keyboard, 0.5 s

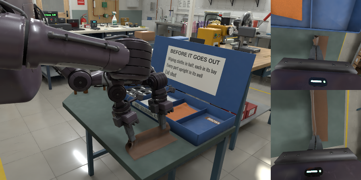R 1 507 743, 30 95 -2, 59 -20 -78, 2. L 137 509 840, 17 98 -11, 59 -19 -79, 2. Base. Camera 562, 1 37 93, 100 -3 0

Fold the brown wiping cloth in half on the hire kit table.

R> a13 f18 w16 k2 l1 x2 L> a12 f18 w15 k1 l1
